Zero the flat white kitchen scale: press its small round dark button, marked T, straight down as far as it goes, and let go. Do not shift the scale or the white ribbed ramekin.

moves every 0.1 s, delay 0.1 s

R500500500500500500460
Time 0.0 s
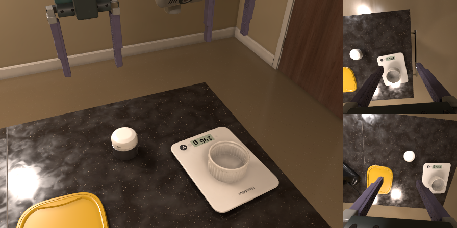C539 R464575373500600500593500537080e429537410 L529578412500600500593500537080e563540450

R507503502499499499460
R517507506497497498460e498499501 Le500500500
R530515510495494497500e497497502
R540523513493493495460e498499501
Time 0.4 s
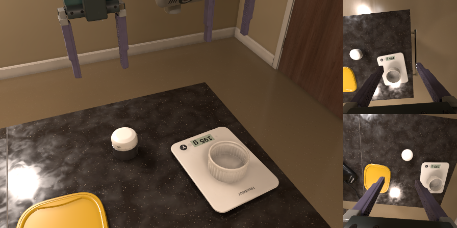C539 R471578375502600496591500541065e428537410 L529578412500600500593500538080e563540450

R545531515492492494460e501508499
R544535515492491494460
R541539513492491494460
R538543511491491493462
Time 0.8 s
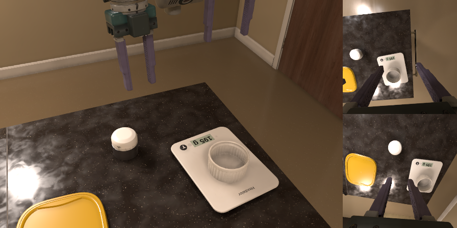C539 R486590380509599486586499551033e430540410 L529578412500600500593500537080e563541450

R535546511491491493500
R533548510492490493500
R530549509492490494500
R527550508491491494500
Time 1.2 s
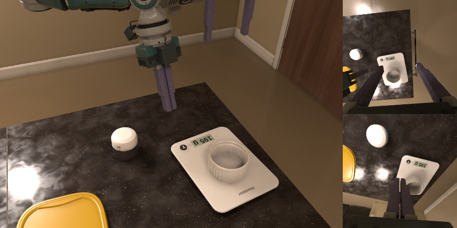C539 R502611385521595476578499563000e434552410 L529578412500600500593500538080e563541450

R522544507492492494500
R516534505494494495500
R508520501496497497500
R503509500
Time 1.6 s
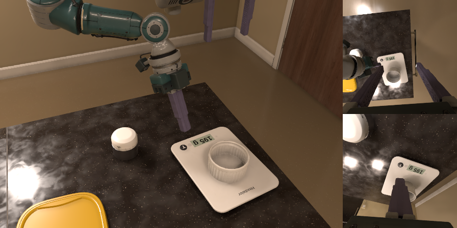C539 R508625387529591471572499569000e437560412 L529578412500600500593500538080e563541450

hold
R500500500
hold
R500503500
R500514500
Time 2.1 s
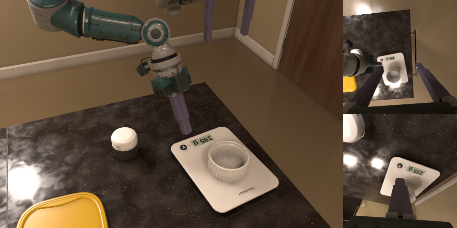C539 R509626387529591470572500569000e437561412 L529578412500600500593500538080e563541450

R500524501
R500526501
R499521500
R499515499
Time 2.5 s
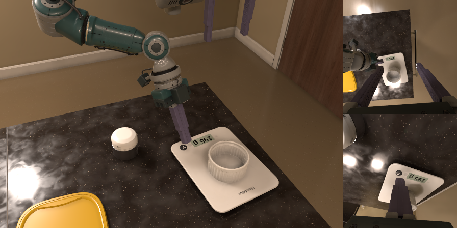C539 R509635387529591470572500569000e438565414 L529578412500600500593500538080e563541450

R499511499
R500509500
R500508500
hold
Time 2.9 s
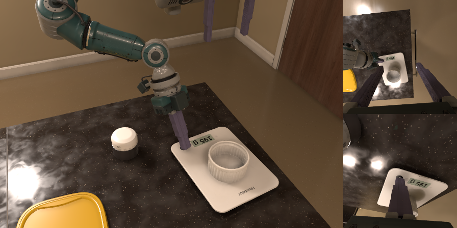C539 R508638387530590470572500569000e439567415 L529578412500600500593500537080e563541450

hold
R500498500
R499487501500500501540
R498470502500500500540
R497459502500500500540
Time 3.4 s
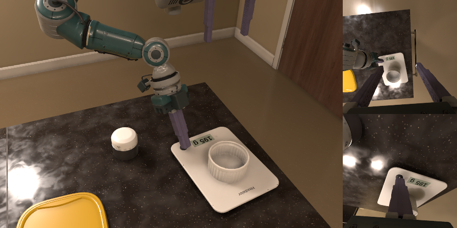C539 R508636387529591470572500569000e438566414 L529578412500600500593500538080e563541450

R494455505500500500540
R492457508500500500540
R490464510500500500540
R491475509500500500540
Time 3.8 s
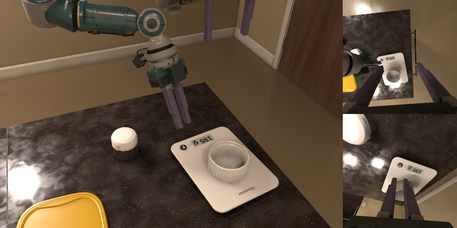C539 R505617390530590469572500569024e432556412 L529578412500600500593500538080e563541450

R495487506500500500540
R498495502500500500540
R500499500500500501534
hold
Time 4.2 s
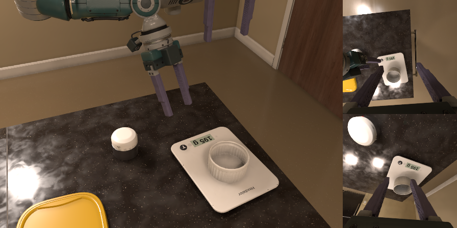C539 R504612392530590469572500569055e430555412 L529578412500600500593500538080e563541450

hold
hold
hold
hold
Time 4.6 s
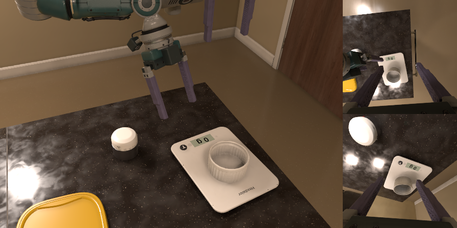C539 R504612392529591469572501569080e431555411 L529578412500600500593500538080e563541450

hold
hold
hold
hold
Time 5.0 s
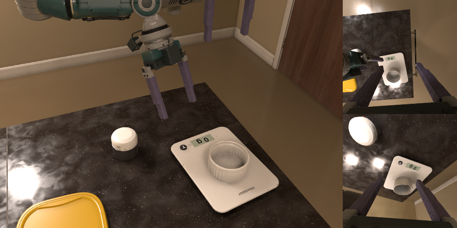C539 R504612392529591469572501569080e431555411 L529578412500600500593500537080e563541450

hold
hold
hold
hold
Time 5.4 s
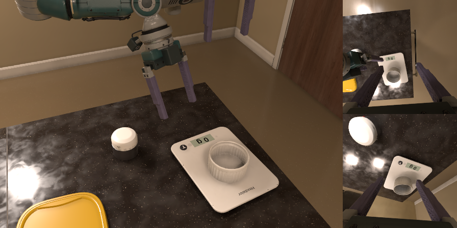C539 R504612392529591469572501569080e431555411 L529578412500600500593500537080e563541450

done
